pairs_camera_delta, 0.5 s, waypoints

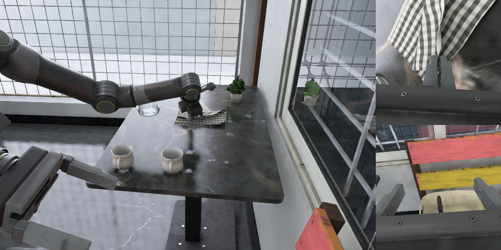R -125 115 416, 92 37 13, -6 47 -88, 110. L 14 -33 1228, 2 50 86, 40 79 -47, 3. Camera 1288, 1 -88 -47

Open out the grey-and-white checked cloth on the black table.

R: position x=+0 y=+0 z=+0 | L: position x=-26 y=+26 z=-49 rotation rx=-4.3 ry=+9.5 rz=+3.9 grip=+3
